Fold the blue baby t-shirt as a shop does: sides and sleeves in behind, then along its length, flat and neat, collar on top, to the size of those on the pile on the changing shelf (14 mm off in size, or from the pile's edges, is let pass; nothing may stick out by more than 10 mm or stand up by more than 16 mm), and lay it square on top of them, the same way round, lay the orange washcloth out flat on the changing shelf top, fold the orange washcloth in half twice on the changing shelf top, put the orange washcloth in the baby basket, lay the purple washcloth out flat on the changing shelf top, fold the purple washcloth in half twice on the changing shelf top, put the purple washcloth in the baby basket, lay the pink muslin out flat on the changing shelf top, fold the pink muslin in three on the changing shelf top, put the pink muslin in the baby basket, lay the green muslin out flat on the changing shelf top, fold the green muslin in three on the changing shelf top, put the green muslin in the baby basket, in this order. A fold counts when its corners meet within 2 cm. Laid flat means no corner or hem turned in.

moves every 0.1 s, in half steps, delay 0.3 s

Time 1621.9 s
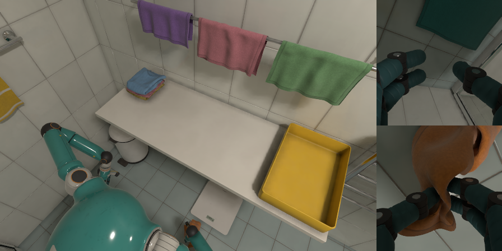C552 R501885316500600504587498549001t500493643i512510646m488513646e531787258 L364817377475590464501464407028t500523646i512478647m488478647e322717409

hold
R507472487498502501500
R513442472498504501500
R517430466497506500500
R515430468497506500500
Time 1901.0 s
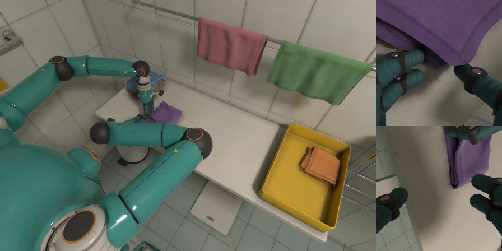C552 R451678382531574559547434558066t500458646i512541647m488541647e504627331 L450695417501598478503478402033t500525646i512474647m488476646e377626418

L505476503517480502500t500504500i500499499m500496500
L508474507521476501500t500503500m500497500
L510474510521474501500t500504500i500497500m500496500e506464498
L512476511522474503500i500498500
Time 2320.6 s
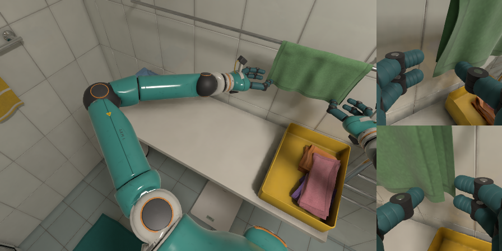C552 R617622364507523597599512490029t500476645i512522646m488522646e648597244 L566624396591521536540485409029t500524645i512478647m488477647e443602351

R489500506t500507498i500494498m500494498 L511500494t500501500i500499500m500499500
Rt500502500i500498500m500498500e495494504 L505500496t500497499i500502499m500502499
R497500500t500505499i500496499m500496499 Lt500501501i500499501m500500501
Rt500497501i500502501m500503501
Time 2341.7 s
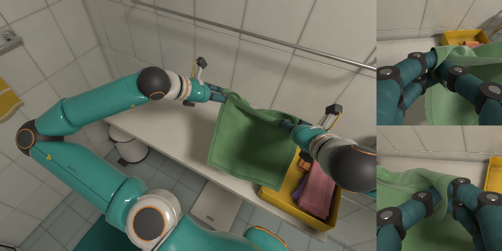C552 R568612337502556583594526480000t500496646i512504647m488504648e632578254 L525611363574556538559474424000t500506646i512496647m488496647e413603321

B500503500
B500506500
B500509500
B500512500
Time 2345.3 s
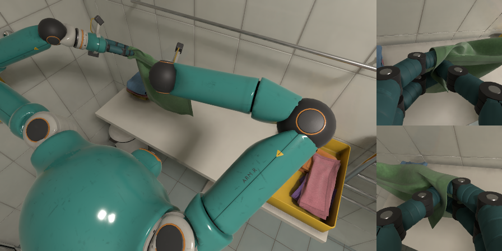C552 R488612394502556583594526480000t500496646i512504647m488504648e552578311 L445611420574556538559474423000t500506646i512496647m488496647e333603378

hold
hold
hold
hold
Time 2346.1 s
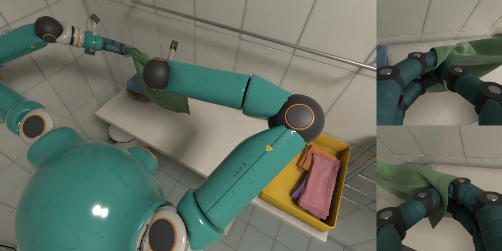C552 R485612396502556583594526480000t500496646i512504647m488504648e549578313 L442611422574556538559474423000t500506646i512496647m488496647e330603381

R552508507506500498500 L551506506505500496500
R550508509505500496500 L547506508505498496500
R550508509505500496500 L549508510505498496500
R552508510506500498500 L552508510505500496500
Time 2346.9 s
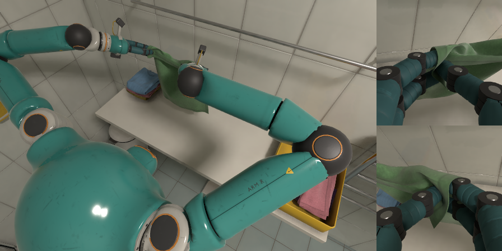C552 R507615399504550586595523482000t500496646i512504647m488504648e561587301 L464615425576550541558476422000t500506646i512496647m488496647e345595396

R548506518506500498500 L547506517506500498500
R548504518506500498500 L547504517506500498500
R546510519505500496500 L545510518503500498500
R545506521505500496500 L545506521505500496500
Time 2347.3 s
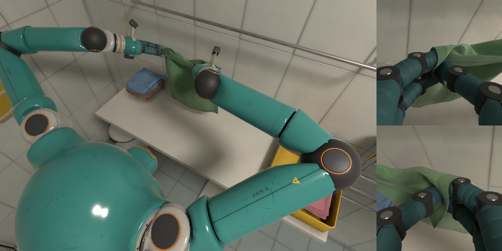C552 R517617402505547588596522483000t500496646i512504647m488504648e565590296 L474617428577547543557478421000t500506646i512496647m488496647e354594403

R545504521505500496500 L544506523505500496500e542498520
R543506522506500498500e506514495 L544506523505500496500e541496519
R544508523506500498500e505510496 L544504523505500496500
R542502523506500498500 L539502523505498496500
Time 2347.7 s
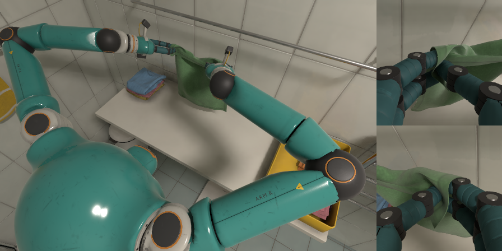C552 R528618407506543590597520484000t500496646i512504647m488504648e567595293 L485618432578543545557480420000t500506646i512496647m488496647e365593410

R525506516 L522508515504498499500
R509498505502502499500
hold
L499500498
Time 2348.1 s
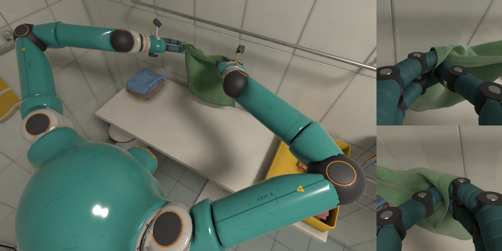C552 R537620411507540591597519484000t500496646i512504647m488504648e568597293 L494619437579540547557481420000t500506646i512496647m488496647e373594413

hold
hold
hold
hold
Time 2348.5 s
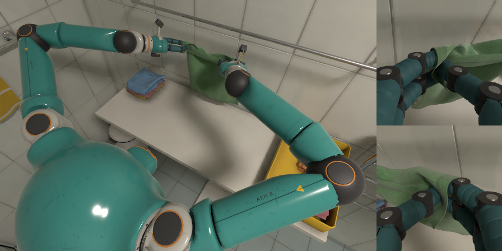C552 R538619411508540591597518484000t500496646i512504647m488504648e568597293 L494619438579540547557482420000t500506646i512496647m488496647e373594413

hold
hold
hold
hold
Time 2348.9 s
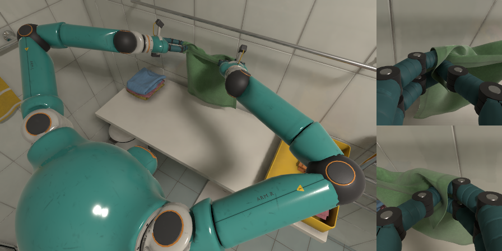C552 R538619412508540591597518484000t500496646i512504647m488504648e568597293 L494619438579540547557482420000t500506646i512496647m488496647e373594413

hold
hold
hold
hold
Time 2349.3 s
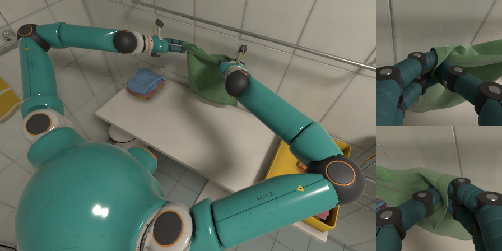C552 R538619412508540591597519484000t500496646i512504647m488504648e568597293 L494619438579540547557482420000t500506646i512496647m488496647e373594413

hold
hold
hold
hold
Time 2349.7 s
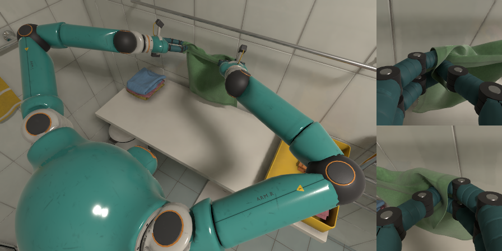C552 R538619412508540591597518484000t500496646i512504647m488504648e568597293 L494619438579540547557482420000t500506646i512496647m488496647e373594413

hold
hold
hold
hold
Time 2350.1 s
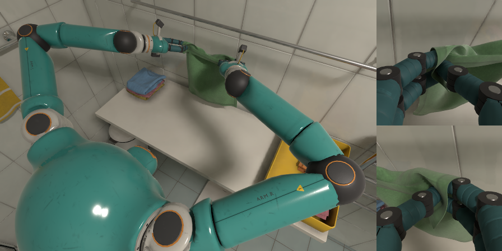C552 R538619412508540591597518484000t500496646i512504647m488504648e568597293 L494619438579540547557482420000t500506646i512496647m488496647e373594413

hold
hold
hold
hold
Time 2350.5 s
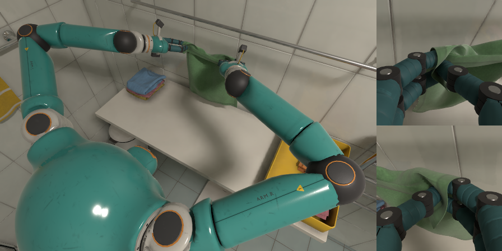C552 R538619412508540591597518484000t500496646i512504647m488504648e568597293 L494619438579540547557482420000t500506646i512496647m488496647e373594413

hold
hold
hold
R505518509 L505516509498500501500
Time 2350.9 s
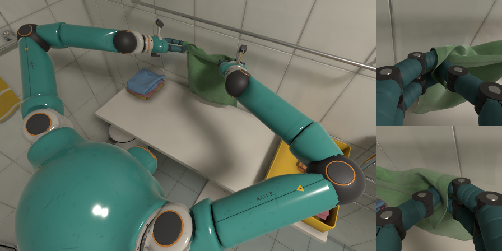C552 R538619412508540591597518484000t500496646i512504647m488504648e568597293 L494619438579540547557482420000t500506646i512496647m488496647e373594413

R509534518498500501500 L511534517
R512544521497500502500 L513544520497500502500
R512540518497500502500 L511540520
R508540514 L507538515497500500500
R507538512498500501500 L506540511496500501500
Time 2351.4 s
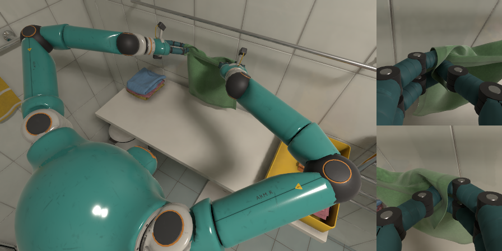C552 R539624414507541591597519484000t500496646i512504647m488504648e568599294 L496624440579541547557482420000t500506646i512496647m488496647e374595414

R506538511497500502500 L506538511497500502500e512508506
R507538509497500502500 L506538511497500502500
R505538506497500502500 L505536506497500502500
R502538503494500502500 L502538503495500504500
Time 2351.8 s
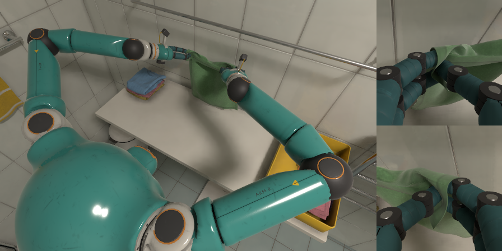C552 R541634417507543590597520483000t500496646i512504647m488504648e569605298 L498633443578543545557480421000t500506646i512496647m488496647e377599417

R499532498494500502500 L499532498495500504500
R494528492495500504500e500502500 L494530492494500502500
R490530485495500504500 L490530485494500502500
R488528479492500503500 L488528479494500505500
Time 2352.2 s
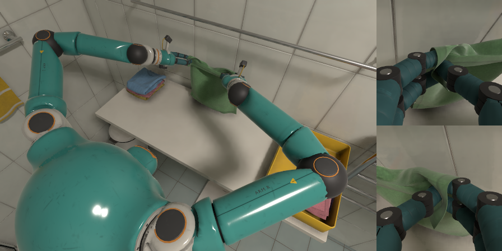C552 R542641418506546589596521483000t500496646i512504647m488504648e569608299 L498641444577546544558479421000t500506646i512496647m488496647e379602418

R486532476491500505500 L486530476492500506500
R484530474489500506500 L484532474489500506500
R482532471489500506500 L482534471489500506500
R479532468489500506500 L481532469489500506500
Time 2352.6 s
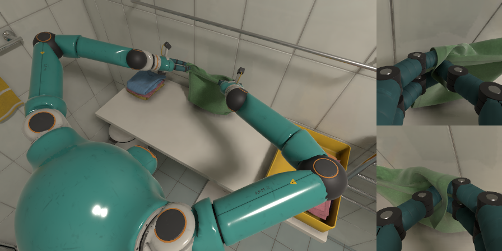C552 R540647415505550587596523482000t500496646i512504647m488504648e570608298 L496646440576550542558477422000t500506646i512496647m488496647e378603418

R478534466489500509500 L478534466488500507500
R480534465488500507500 L477534465488500507500e492496496
R480532465488500507500 L480532465489500509500
R479530468489500506500 L481530467491500507500
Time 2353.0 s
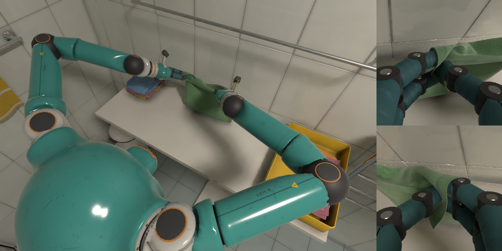C552 R535654408502556583594526480000t500496646i512504647m488504648e570610296 L492654434574556538559473424000t500506646i512496647m488496647e376604418

R481530469489500506500e502498493 L481530469489500506500
R482530471489498506500 L482528471489500506500
R482526471489498506500 L482528471489500506500
R483526472489500506500 L483528472489500506500
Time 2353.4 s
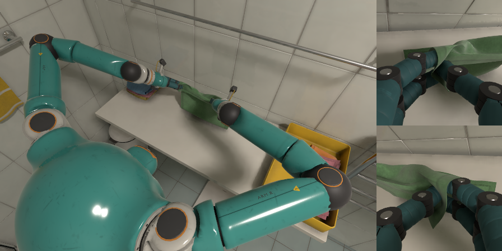C552 R531661401499563578593529477000t500496646i512504647m488504648e571611294 L488661427570563533561471426000t500506646i512496647m488496647e375604417

R483526472489500506500 L485526471489500506500
R483528472489500506500 L483526472491500507500
R482528471491500507500 L482528471491502507500
R481528469489500509500 L481528469488502507500
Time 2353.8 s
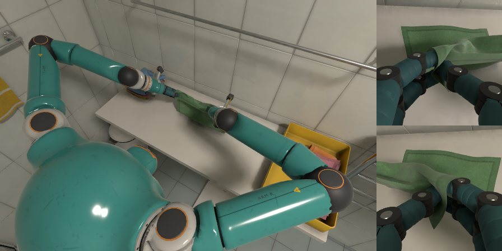C552 R527667394496568573592532476000t500496646i512504647m488504648e572611293 L484667420567568528562468429000t500506646i512496647m488496647e373606417

R481530469486500508500 L482530468486500508500e500498500
R482532468483500508500 L482532468485500510500e506498501
R481534467482500509500 L481534467483500511500e504500502
R480536465482500512500 L480536465482500512500
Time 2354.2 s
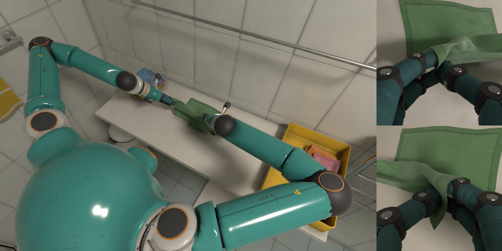C552 R523673388492573567590535473000t500496646i512504647m488504648e572613292 L479673414564574522564466431000t500505646i512496647m488496647e372607417

R478534466483500511500e500500503 L480534465483500511500
R479534468485500510500 L479534468485500510500
R487522480489500506500 L487522480489500506500
L495508494
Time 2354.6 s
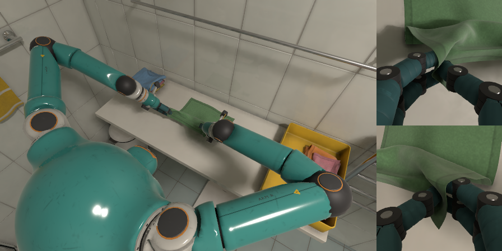C552 R518682380485581556587538468000t500496646i512504648m488504648e572614292 L474682406557582512567462436000t500505646i512496647m488496647e373607417

R500500500
hold
L500500500
hold
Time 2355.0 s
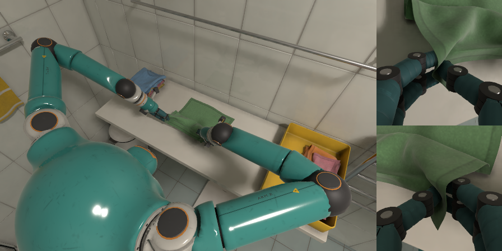C552 R516685377483583553586539466000t500496646i512504648m488504648e572615292 L473684403555583508568461438000t500505646i512496647m488496647e373608418

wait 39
R499502498498500501500 L499502498498500501500
R493510488494500505500 L493510488492500503500
R488520479488500507500 L487520477488500507500
R484524474485500510500 L483524472485500510500
R483522472485500510500 L484522474485500510500
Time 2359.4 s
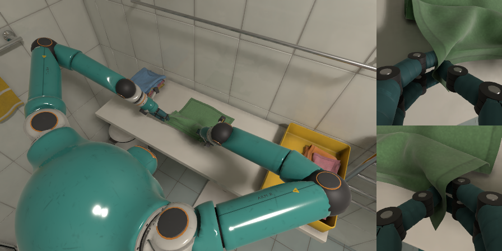C552 R516685377482584552585539465000t500496646i512504648m488504648e572615292 L472685402554584507568461438000t500505646i512496647m488496647e373608418

R483520472483500511500 L484520474485500510500
R483520475483498511500 L484520474485500510500
R483518475486498508500 L483518475485500510500
R484516474488500507500 L483518475486500508500e506498501
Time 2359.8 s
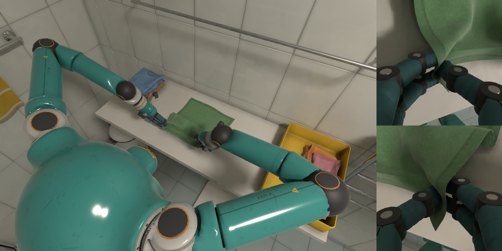C552 R512690371477587543582541461000t500496646i512504648m488504648e572616293 L469690397548588498571459443000t500505646i512496647m488496647e374610418

R484516474488500507500 L484516474488500507500
R486516476488500507500 L487514474489500506500
R492510486 L490510485494500505500
R496502495 L496502495497500502500
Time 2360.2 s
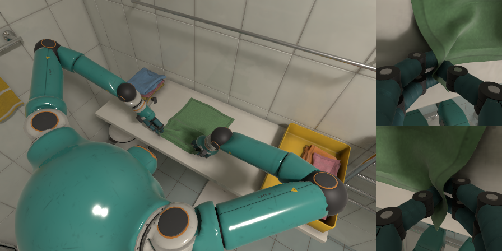C552 R508694365470590533580542457000t500496646i512504648m488504648e572618293 L465694391542590488574458447000t500505646i512496647m488497647e375610418

hold
hold
hold
hold
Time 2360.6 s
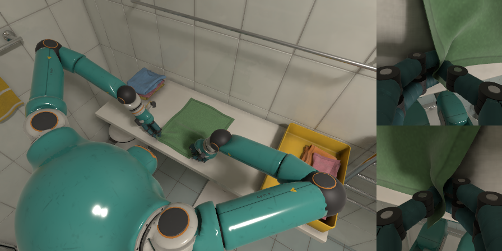C552 R507696362468590530579542455000t500497646i512504648m488504648e572618293 L463695388540590484575458449000t500505646i512496647m488497647e375610419

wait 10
R498502494497500500500 L500502500498500501500
R497502490496500501500 L500502500497500502500
R497502490495500504500 L499502498497500502500
R499500493495500504500m500486493 L499500498497500502500
R501500494496500501500t500511494i500491495m500490495 L500500500497500502500t500488493i500509495m500509495
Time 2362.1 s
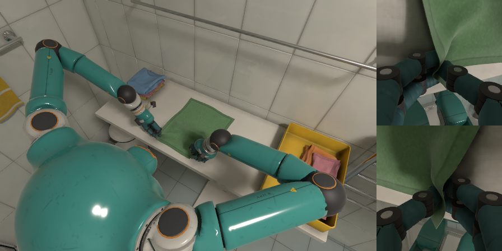C552 R506696362468590529579542455000t500497646i512504648m488503648e572618293 L463695388540590484575458449000t500505646i512496647m488497647e375610419

R503500495496500498500t500504497i500496497m500496497 L498500501498500504500t500496497i500503498m500502498
R506500495498500497500t500491499i500508499m500508498 L495500504501500504500t500508499i500492499m500492499
R509500495496500495500t500496500i500501500m500502499 L492500506502500506500t500503500i500497500m500496500
R509500493495500497500t500488500i500509500m500509499 L489500506t500510500i500489500m500489500
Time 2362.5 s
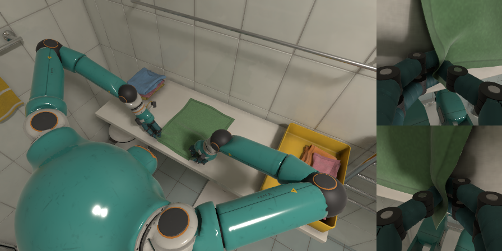C552 R506696360467591526578542453000t500497646i512504647m488504648e572618293 L463695388538591482576459450000t500505646i512496647m488496647e376610419

R509500493495500497500t500495500i500504500m500505500e500488500 L489500506501500504500t500505500i500495500m500494500
R514500492495500497500t500492500i500508500m500508500 L489500506501500507500t500507500i500493500m500493500
R514498492493500495500t500497500i500504500m500504500 L489500509502500509500
R515500490492500493500t500495500i500506500m500505500 L489500509503500510500t500504500i500496500m500496500
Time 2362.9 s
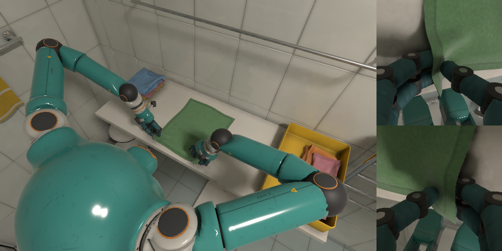C552 R508696359469592523579539452002t500490645i512509647m488509647e572617293 L462695389535592483577461450004t500511645i512490647m488490646e376610419

R517500489492500493500m500504500 L486500508503500510500t500504500i500496500m500496500
R520500489492500493500t500496500i500504500m500504500 L486500508502500509500m500496500
R521500488494500492500t500496500i500504500m500504500 L483498511502500509500t500504500i500496500m500496500
R524498486494500492500 L480496513503500510500
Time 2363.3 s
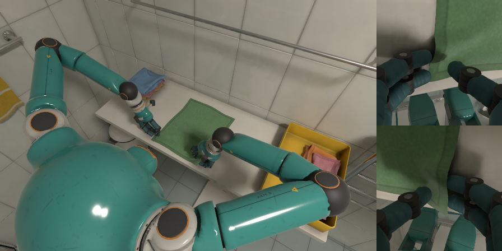C552 R511696356473595518580533450017t500482645i512517647m488517646e572615292 L459696391528595484580468449018t500518645i512483647m488483646e376609419

R528494483494500492500t500497500i500504500m500504500 L477494513505500509500t500503500i500497500m500497500
R528492483494500492500 L477492513506500508500
R524488486497500492500t500498500 L479490512505500509500t500502500i500498500m500498500
R517484489498500494500 L483484508
